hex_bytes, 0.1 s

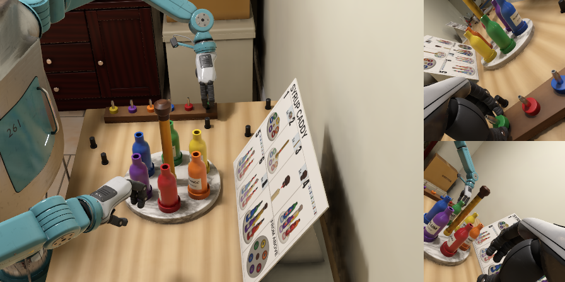R -194 833 790, 24 91 33, 55 -41 73, 30, tips 15 24 124, 24 69 125, 6 69 125. L -50 976 1361, 4 100 -3, -16 4 99, 16, tips 16 -34 123, 24 -65 125, 6 -65 125. Base. Camera 1026, -2 64 77, 100 4 0

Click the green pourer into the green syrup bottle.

800800800800800800AFB8008008008008008008008008007FD7FF7CA800800800FC0800800800800800800800800800800800800
